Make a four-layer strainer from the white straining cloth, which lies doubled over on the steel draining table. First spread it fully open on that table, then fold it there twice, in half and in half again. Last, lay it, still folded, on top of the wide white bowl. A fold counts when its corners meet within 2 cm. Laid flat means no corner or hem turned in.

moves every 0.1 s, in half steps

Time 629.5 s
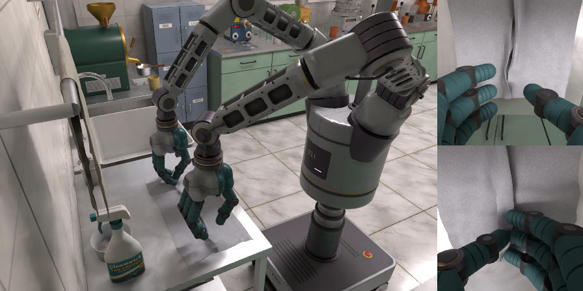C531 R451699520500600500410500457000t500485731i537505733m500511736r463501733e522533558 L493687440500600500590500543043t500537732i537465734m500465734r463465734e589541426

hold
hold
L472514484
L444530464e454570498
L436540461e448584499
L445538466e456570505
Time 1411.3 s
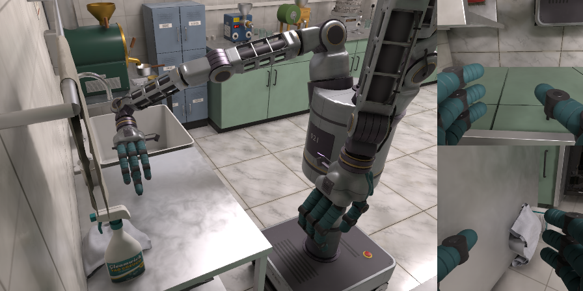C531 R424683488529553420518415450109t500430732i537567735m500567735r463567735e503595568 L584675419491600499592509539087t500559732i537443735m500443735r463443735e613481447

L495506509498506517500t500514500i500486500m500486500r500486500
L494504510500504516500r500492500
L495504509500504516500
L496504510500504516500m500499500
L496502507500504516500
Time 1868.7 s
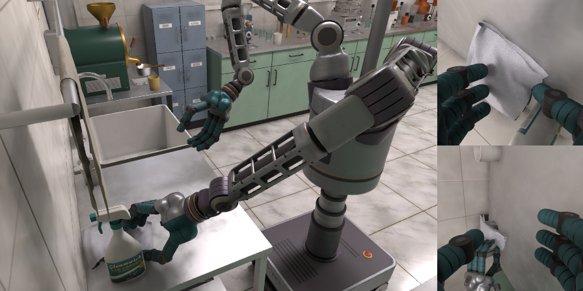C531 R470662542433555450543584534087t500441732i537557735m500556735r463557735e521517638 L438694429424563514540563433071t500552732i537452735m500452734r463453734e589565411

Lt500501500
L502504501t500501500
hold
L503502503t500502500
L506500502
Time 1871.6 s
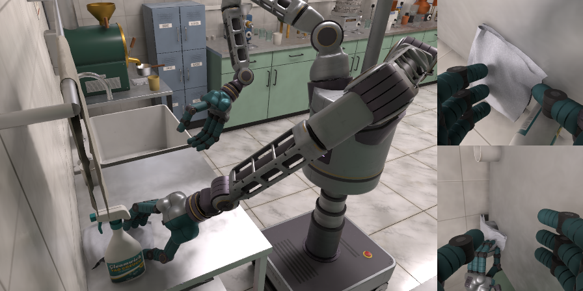C531 R470662542433555450543584534087t500441732i537557735m500556735r463557735e521517638 L439694430424563514540563433071t500552732i537452735m500452734r463453734e589563411

L503492500
hold
Lt500499500
hold
hold
L500496500
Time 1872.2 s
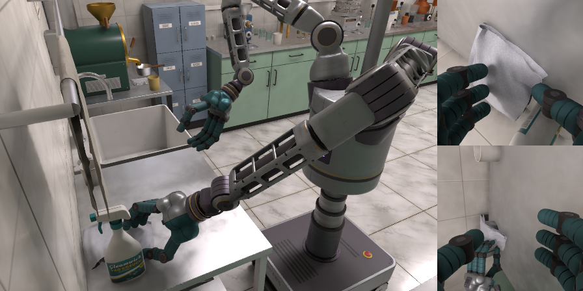C531 R470662542433555450543584534087t500441732i537557735m500556735r463557735e521517639 L439693430424563514540563433070t500551732i537452735m500452734r463453734e589563411

L497496500
L496496499
L496498499
L497500500
L500502500
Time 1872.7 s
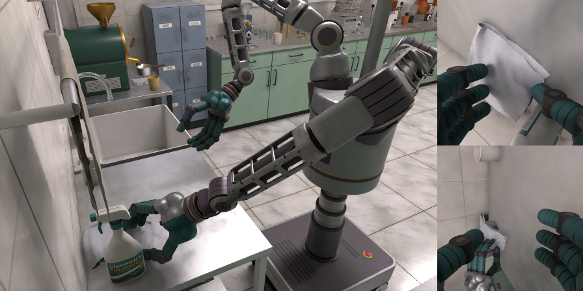C531 R470662542433555450543584534087t500441732i537557735m500556735r463557735e521517638 L437694430424563514540563433070t500551732i537452735m500452734r463453734e589565411

L503502500
L503502500
Lt500501500
hold
L504500501
L507498501t500503500
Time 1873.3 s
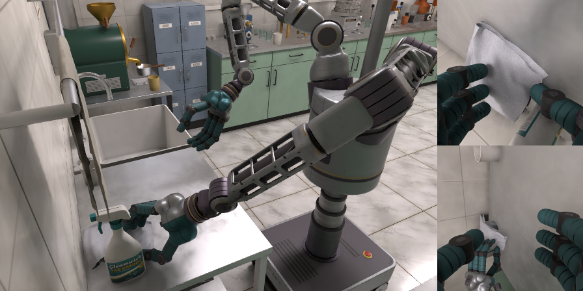C531 R470662542433555450543584534087t500441732i537557735m500556735r463557735e521517638 L438695430424563514540563433068t500548731i537452735m500452734r463453734e589566411

L508498499
L510498498t500504501
L511498499t500504501
L511498502t500505501
L512498505
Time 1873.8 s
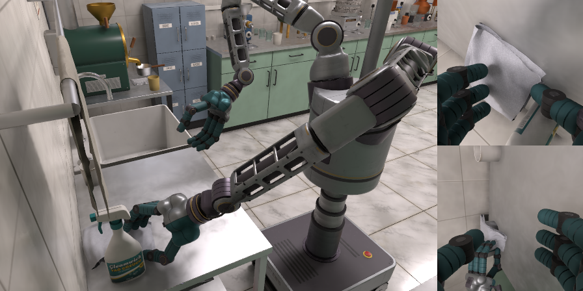C531 R470662542433555450543584534087t500441732i537557735m500556735r463557735e521517639 L440694429423563514539563433069t500550732i537452735m500452734r463453734e590565410

L512500505
L512500505t500504501
L513500506t500504501
L513500506
L513500506t500504501
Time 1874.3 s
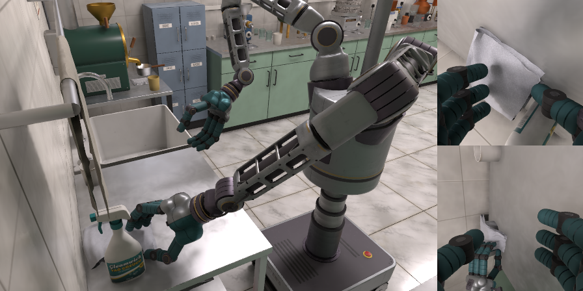C531 R470662542433555450543584534087t500441732i537557735m500556735r463557735e521517639 L442694430423563514539563433070t500550732i537452735m500452734r463453734e590562410

hold
hold
L503502503
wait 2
L507502504e497510500
L509502505
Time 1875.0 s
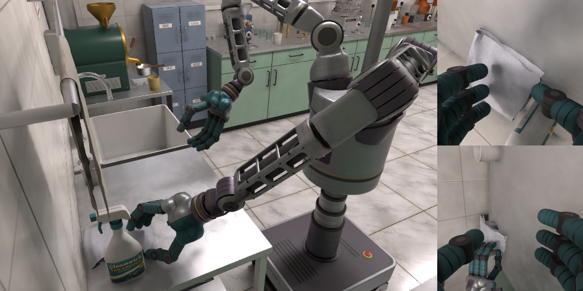C531 R470662542433555450543584534087t500441732i537557735m500556735r463557735e520517638 L443694430424563514539563433069t500550732i537452735m500452734r463453734e590561411

L509502508
L509502508
L511500509
L511500509
L509502508t500504500
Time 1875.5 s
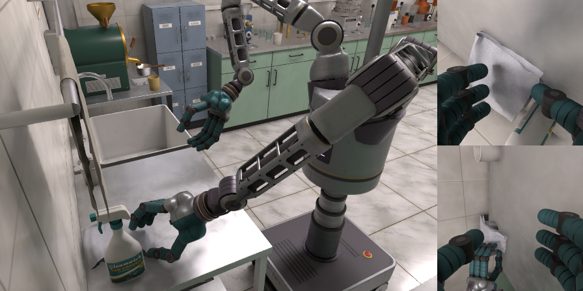C531 R470662542433555450543584534087t500441732i537557735m500556735r463557735e520517639 L444694431423563514539563433070t500550732i537452735m500452734r463453734e589559412

L509502508
hold
hold
hold
L504500501
L506500502
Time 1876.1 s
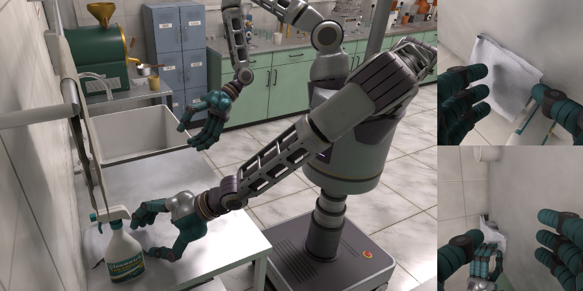C531 R470662542433555450543584534087t500441732i537557735m500556735r463557735e520517638 L445694432424563514539563433070t500550731i537452735m500452734r463453734e589558412

L507500504t500505501
L508500507
L508500507
L509502508t500504501
L509502508
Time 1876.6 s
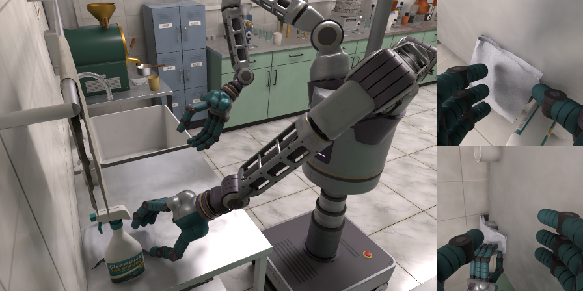C531 R470662542433555450543584534087t500441732i537557735m500556735r463557735e520517638 L446694433423563514539563433070t500551732i537452735m500452734r463453734e588557412

L508502509
hold
hold
L505502504t500503501
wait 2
L508502507
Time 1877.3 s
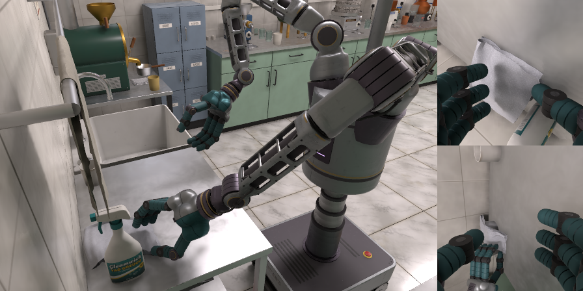C531 R470662542433555450543584534087t500441732i537557735m500556735r463557735e520517638 L446694433424563514539562433070t500551732i537452735m500452734r463453734e588555413

L510502506
L510502506
L510502506
L512502508t500503501
hold
